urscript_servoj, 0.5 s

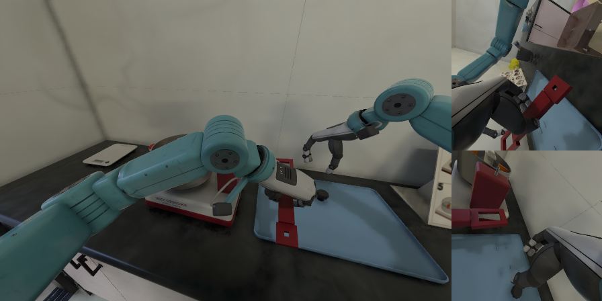R joints 103 57 -67 97 85 -80 15, 568 -276 197, -4 -1 -100, 90 43 -4, 53, tips 16 13 125, 21 81 126, 5 80 125. L joints 91 7 -64 106 71 -67 -19, 438 -142 186, 42 -24 -87, 27 95 -13, 26, tips 15 -22 124, 20 -63 125, 4 -63 126. Torso joints 223. Base. Head 0 29. Camera 195 0 452, 87 0 -49, 0 -100 0
servoj([1.7930, 0.9967, -1.1769, 1.7015, 1.4860, -1.3926, 0.2626]) # right
rq_move(115) # right
set_thumb([0.016, 0.013, 0.125]) # right
set_index([0.021, 0.081, 0.126]) # right
set_middle([0.005, 0.080, 0.125]) # right
servoj([1.5923, 0.1308, -1.1177, 1.8520, 1.2354, -1.1624, -0.3338]) # left
rq_move(185) # left
set_thumb([0.015, -0.022, 0.124]) # left
set_index([0.020, -0.063, 0.125]) # left
set_middle([0.004, -0.063, 0.126]) # left
set_torso([0.223])
set_base([0.000, 0.000, 0.0000])
set_head([0.0014, 0.5136])

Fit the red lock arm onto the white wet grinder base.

servoj([1.7305, 1.0447, -1.2096, 1.6160, 1.2563, -1.3304, 0.5024]) # right
set_middle([0.005, 0.081, 0.125]) # right
servoj([1.8663, 0.0853, -1.0281, 1.7023, 1.1952, -1.4690, 0.1207]) # left
rq_move(225) # left
set_thumb([0.017, -0.046, 0.118]) # left
set_index([0.020, -0.048, 0.120]) # left
set_middle([0.004, -0.055, 0.122]) # left
set_base([0.000, 0.000, -0.0001])
